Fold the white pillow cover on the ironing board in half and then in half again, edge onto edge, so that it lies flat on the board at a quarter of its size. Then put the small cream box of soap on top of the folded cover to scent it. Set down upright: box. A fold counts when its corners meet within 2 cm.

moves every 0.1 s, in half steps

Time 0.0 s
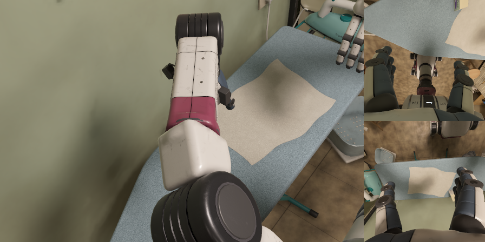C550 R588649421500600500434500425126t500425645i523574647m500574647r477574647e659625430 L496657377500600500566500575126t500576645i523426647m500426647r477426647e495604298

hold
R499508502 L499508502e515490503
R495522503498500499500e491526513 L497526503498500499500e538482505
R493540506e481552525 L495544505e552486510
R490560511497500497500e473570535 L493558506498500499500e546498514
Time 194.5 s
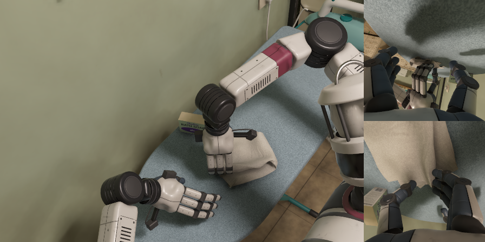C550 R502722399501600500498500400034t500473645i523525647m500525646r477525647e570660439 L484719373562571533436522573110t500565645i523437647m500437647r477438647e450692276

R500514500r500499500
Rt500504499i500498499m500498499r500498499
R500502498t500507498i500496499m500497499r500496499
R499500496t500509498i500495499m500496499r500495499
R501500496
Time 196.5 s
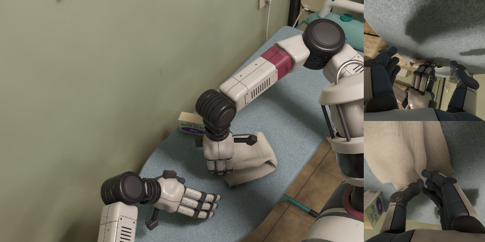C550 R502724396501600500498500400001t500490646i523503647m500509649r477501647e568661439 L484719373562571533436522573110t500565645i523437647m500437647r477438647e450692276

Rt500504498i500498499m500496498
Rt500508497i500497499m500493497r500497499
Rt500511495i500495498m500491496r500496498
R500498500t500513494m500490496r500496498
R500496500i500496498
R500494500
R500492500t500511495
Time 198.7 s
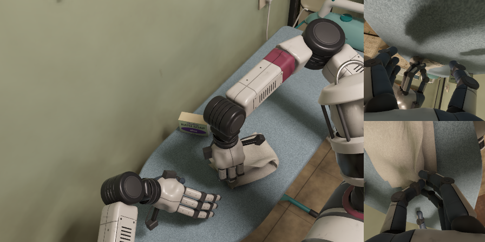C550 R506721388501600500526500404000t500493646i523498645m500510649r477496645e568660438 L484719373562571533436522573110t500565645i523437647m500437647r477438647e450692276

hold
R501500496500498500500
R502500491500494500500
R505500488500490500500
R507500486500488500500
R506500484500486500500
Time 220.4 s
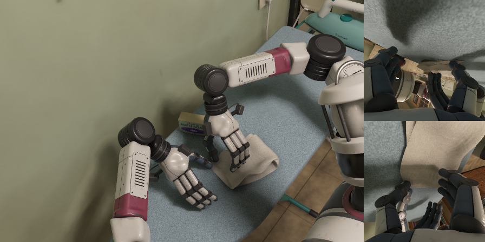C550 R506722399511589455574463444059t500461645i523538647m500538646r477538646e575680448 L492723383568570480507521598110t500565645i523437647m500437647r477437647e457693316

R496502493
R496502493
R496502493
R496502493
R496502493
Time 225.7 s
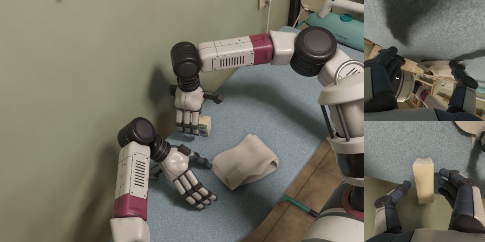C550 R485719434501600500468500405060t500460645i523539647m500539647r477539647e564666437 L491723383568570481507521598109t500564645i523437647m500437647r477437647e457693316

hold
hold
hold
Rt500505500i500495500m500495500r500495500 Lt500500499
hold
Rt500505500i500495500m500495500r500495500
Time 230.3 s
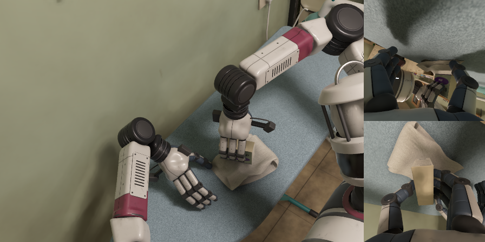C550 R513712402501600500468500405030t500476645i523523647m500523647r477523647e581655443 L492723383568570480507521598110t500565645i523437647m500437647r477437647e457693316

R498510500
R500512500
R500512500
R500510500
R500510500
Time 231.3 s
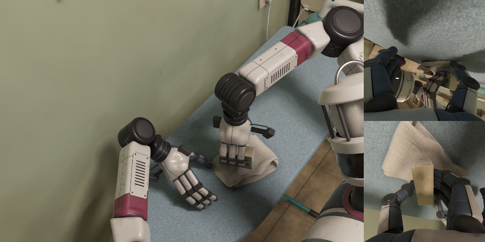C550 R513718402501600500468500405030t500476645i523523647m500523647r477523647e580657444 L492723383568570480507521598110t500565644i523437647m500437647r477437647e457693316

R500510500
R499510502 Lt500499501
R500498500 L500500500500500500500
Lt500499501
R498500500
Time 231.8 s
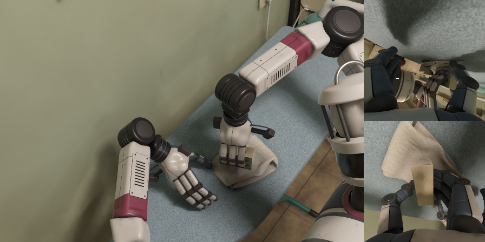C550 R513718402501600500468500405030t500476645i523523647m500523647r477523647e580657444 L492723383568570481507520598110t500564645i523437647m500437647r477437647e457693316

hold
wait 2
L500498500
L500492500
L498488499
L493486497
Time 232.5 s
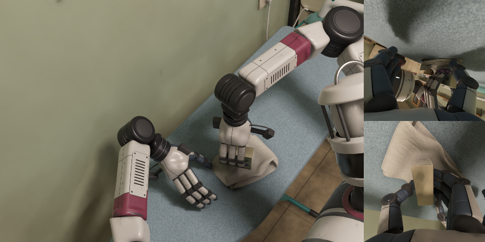C550 R513718402501600500468500405030t500476645i523523647m500523647r477523647e580657444 L491722383568570480507521598109t500564645i523437647m500437647r477437647e457692316

L484486492
L472486484t500501500
L459486475
L454486472
L462490478
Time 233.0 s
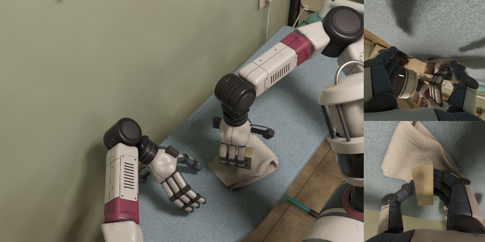C550 R513718402501600500468500405030t500476645i523523647m500523647r477523647e580657444 L483718378568570480507521598110t500565645i523437647m500437647r477437647e455689312

L472494486
Rt500508498r500495498 L486498493
hold
hold
hold
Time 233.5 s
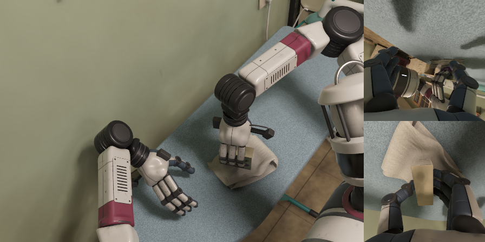C550 R513718402501600500468500405030t500476645i523523647m500523647r477523646e580657444 L480717376568570480507521598110t500565645i523437647m500437647r477437647e455688311

hold
L519506510
L538512522
L548514528e509514520
R500500502 L545514526
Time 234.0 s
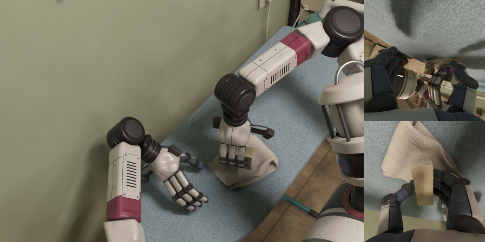C550 R513718402501600500468500405030t500476645i523523647m500523647r477523646e580657444 L487719381568570480507521598110t500565645i523437647m500437647r477437647e456690314

L533514519
L524512513
L512512507
L505512503
L500510502
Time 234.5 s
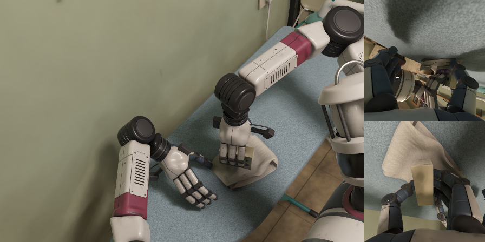C550 R513718402501600500468500405030t500476645i523523647m500523647r477523646e580657444 L492722383568570480507521598110t500565645i523437647m500437647r477437647e457692316

L500508500
hold
hold
R498500499
R495500497 Lt500499500
R495500497
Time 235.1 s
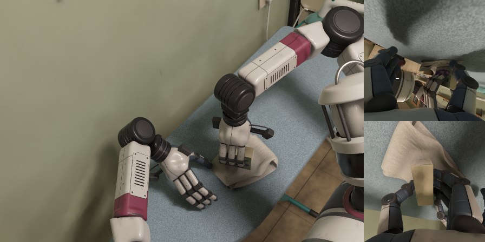C550 R513718402501600500468500405030t500476645i523523647m500523647r477523646e580657444 L492723383568570480507521598110t500565645i523437647m500437647r477437647e457692316

R496500499
R496500499
R495500497
R495500497
R495500497
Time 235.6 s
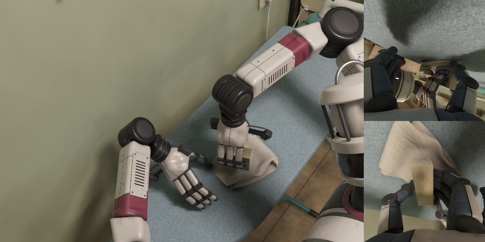C550 R512718401501600500468500405030t500475645i523523647m500523647r477523646e579657443 L492723383568570480507521598110t500565645i523437647m500437647r477437647e457692316

R496500499
hold
hold
hold
R500496500 L500502500
R500492502
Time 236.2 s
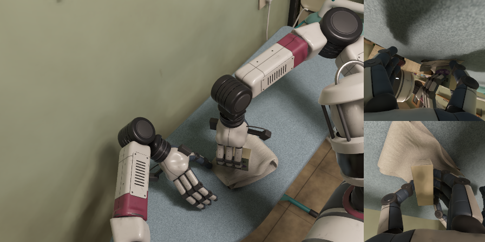C550 R511718401501600500468500405030t500475645i523523647m500523647r477523646e578657443 L492723383568570480507521598110t500565645i523437647m500437647r477437647e457692316

R505488503
R510490506
R515494511
R520498514
R519502512
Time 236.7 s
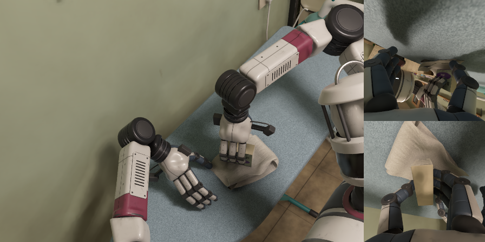C550 R514716403501600500468500405030t500475645i523523647m500523647r477523646e582656444 L492723383568570481507520598110t500565645i523437647m500437647r477437647e457692316

R512506507
R505508505
R502508501
hold
R500502500
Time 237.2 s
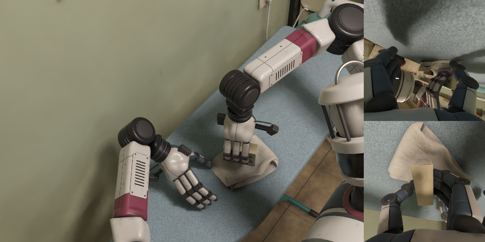C550 R516718404501600500468500405030t500475645i523523647m500523647r477523646e584656445 L492723383568570481507520598110t500565645i523437647m500437647r477437647e457692316

R500502500
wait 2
Rt500506498i500496499m500497499r500496499
Rt500502500i500499500m500499500r500499500
Rt500499500i500501500m500501500r500501500
Rt500498500i500502500m500502500r500502500
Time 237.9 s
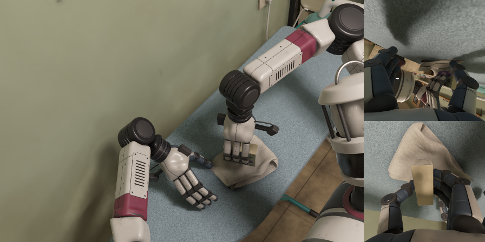C550 R516718404501600500468500405032t500474645i523524647m500524647r477524647e584657445 L492723383568570481507520598110t500565645i523437647m500437647r477437647e457692316

Rt500498500i500502500m500502500r500502500
Rm500502500
Rt500497500i500504500m500503500r500503500
Rt500492500i500508500m500508500r500507500
Rm500507500r500507500
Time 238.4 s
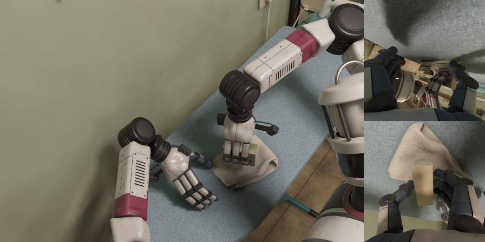C550 R516718404501600500468500405040t500470645i523529647m500528647r477528647e584657445 L492723383568570481507520598110t500565645i523437647m500437647r477437647e457692316

hold
hold
hold
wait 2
R500488500t500499500i500501500m500501500r500502500e500500500
R498472500t500496500i500504500m500504500r500504500e500496498
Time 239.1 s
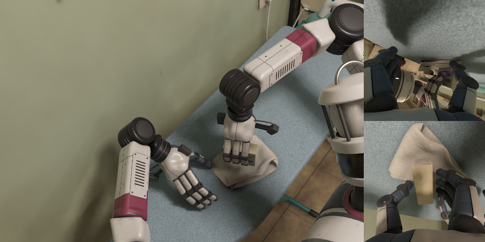C550 R516717404501600500468500405050t500465645i523534647m500533647r477533647e584657445 L492723383568570481507520598110t500565645i523437647m500437647r477437647e457692316

R498456500r500504500
R498448499500498500500r500503500
R493454496495490503500t500497500i500502500m500502500r500503500
R488468495489478507500m500502500r500502500
R485482497486472510500
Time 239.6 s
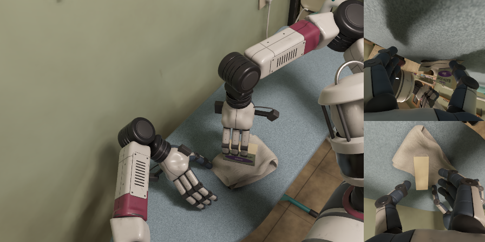C550 R515706403498600496475496403058t500461645i523537647m500537647r477538647e585653444 L492723383568570481507520598110t500565645i523437647m500437647r477437647e457692316

R485490495484468510500
R485492495484466510500e501530514
R485494495484466510500
R485498495484466510500
R482498494484466510500
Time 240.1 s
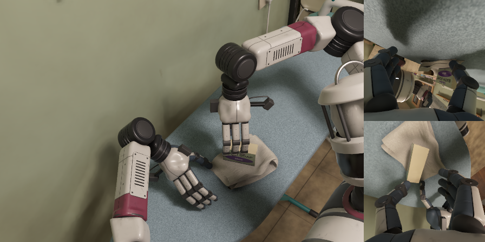C550 R510704402493597478510479403059t500461645i523537647m500538647r477538647e585660447 L492723383568570481507520598110t500565645i523437647m500437647r477437647e457692316

R482502494484466510500
R482504494484468510500
R482510492484468510500
R481514490484466510500
R484522492484466510500e482544504
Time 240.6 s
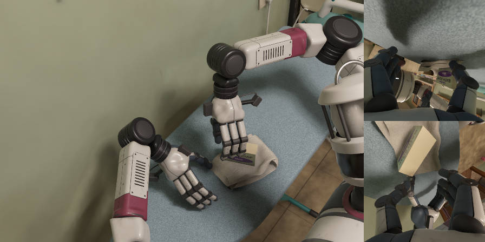C550 R505706399494592462541467415059t500461645i523537647m500538647r477538647e582668449 L492723383568570481507520598110t500565645i523437647m500437647r477437647e457692316

R486526493484468510500
R493538496489478507500
R499546494495490503500
R503544495
R506534499
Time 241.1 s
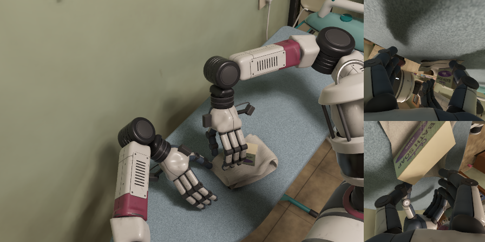C550 R504716398495589454554464424059t500461645i523537647m500538647r477538647e581677450 L492723383568570481507520598110t500565645i523437647m500437647r477437647e457692316

R504520501500500500500
hold
hold
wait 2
R500508500 L500502500
R500516498
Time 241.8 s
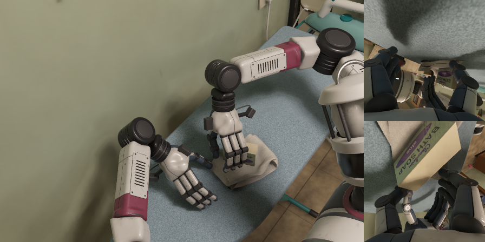C550 R505719398496589455554464424059t500461645i523537647m500538647r477538647e582678450 L492723383568570481507520598110t500565645i523437647m500437647r477437647e457692316

R500518500
R498514500
R498510500
R500508500
R500506500
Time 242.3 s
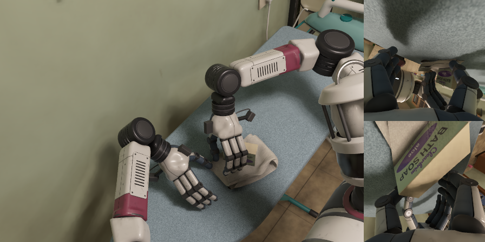C550 R505722398495589454554464424059t500461645i523537647m500538647r477538647e582679451 L492723383568570481507520598110t500565645i523437647m500437647r477437647e457692316

R500504500
R498504499
R498502499
R495502497e494508499
R495502495
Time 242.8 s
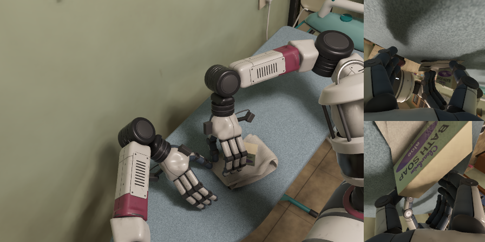C550 R504722397495589455554464424059t500461645i523537647m500538647r477538647e581680451 L492723383568570481507520598110t500565645i523437647m500437647r477437647e457692316

R495502495
R495500495t500499500
R495502495
hold
R498500499t500498500
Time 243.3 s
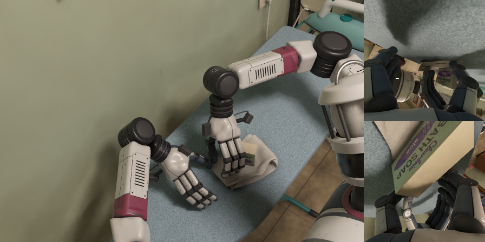C550 R503722396495589455554464424059t500461645i523537647m500538647r477538647e580680450 L492723383568570481507520598110t500565645i523437647m500437647r477437647e457692316

R498500499
Lt500501500
Lt500501500
Lt500501500
R500494500 Lt500499500
R500482500 Lt500499500
R499466502
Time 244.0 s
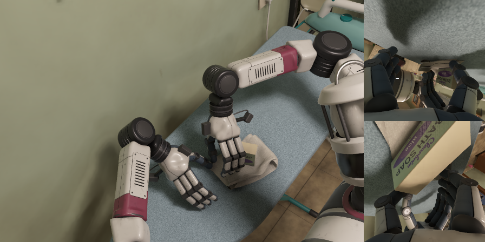C550 R503720396495589455554464424060t500460645i523537647m500538647r477538647e580679450 L492723383568570481507520598110t500565645i523437647m500437647r477437647e457692316

R499450504t500501500
R504430509t500501500
R511420514e507466496
R532422523508504498500e523462501
R553434535516508496500e543456506 Lt500500501
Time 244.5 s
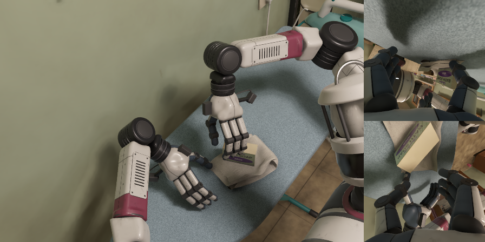C550 R506703399495590456553465423060t500460645i523537647m500538647r477538647e582670449 L492723383568570481507520598110t500565645i523437647m500437647r477437647e457692316

R569444541521510495500e556456509
R577456546525512494500e562460508
R579464547527512494500e565464507
R583468546527512494500e565470505 Lt500500499
R587476545525512492500
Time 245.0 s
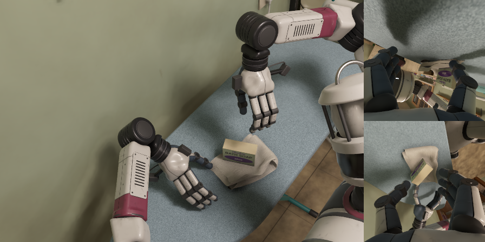C550 R526691411495597478543482411060t500460645i523537647m500538647r477538647e599660451 L492723383568570481507520598110t500565645i523437647m500437647r477437647e457692316

R586484543525512492500
R579488539523512493500
R568490535519510495500
R554492528516506496500
R540496519511504495500e523502501 L500502500
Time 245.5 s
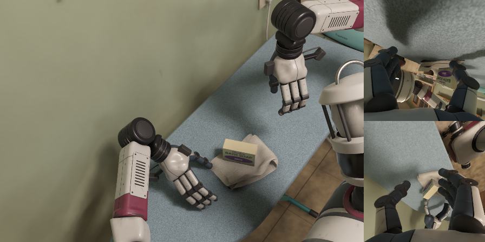C550 R546687422498600497534498406060t500460645i523537647m500538647r477538647e616657452 L492723383568570481507520598110t500565644i523437647m500437647r477437647e457692316

R521498509507504496500
hold
Lt500500501
hold
R496502499498498499500
